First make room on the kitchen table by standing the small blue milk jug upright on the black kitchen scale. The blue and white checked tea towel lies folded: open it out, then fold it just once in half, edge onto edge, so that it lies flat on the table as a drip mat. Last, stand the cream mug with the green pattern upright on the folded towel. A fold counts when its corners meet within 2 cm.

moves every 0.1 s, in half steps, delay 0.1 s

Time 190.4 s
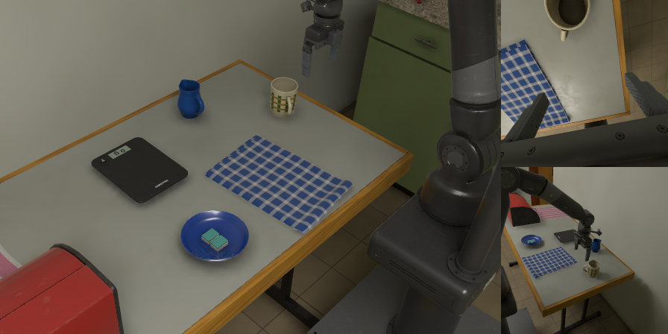C540 R556714611500600501570500571110e611606542

hold
R486502501
R462506505500498500500
R428512509500496502500
R398516512500496502500
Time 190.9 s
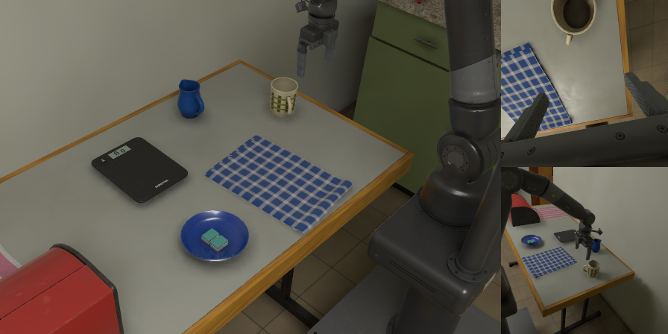C540 R549715612499600501569500572110e606608545

R378520515502496501500
R372522517502494501500
R370522517503494503500
R370522517503494503500
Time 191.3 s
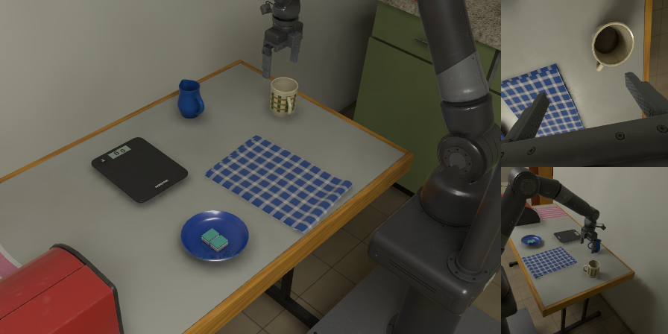C540 R523720615498600502566500575110e591617554

R370520515501494504500
R370520517501494504500
R370522517503494503500
R370522517503494503500
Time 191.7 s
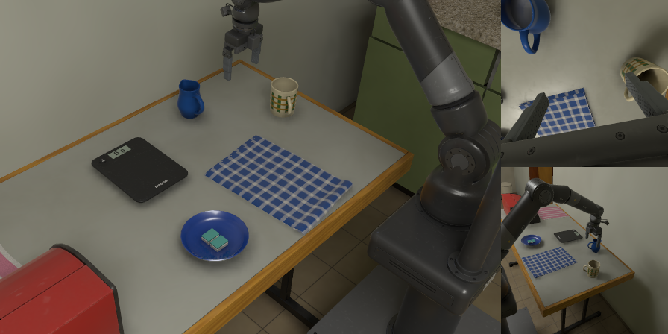C540 R496724618497600503563500578110e574631561

R373520519
R375520520503496503500
R392518514502494501500
R420514511502496501500
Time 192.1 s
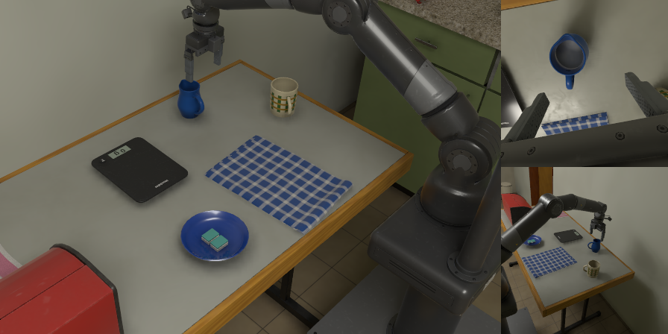C540 R470728621496600503560500580110e557653566

R455508509
R483502504
R496498501
hold
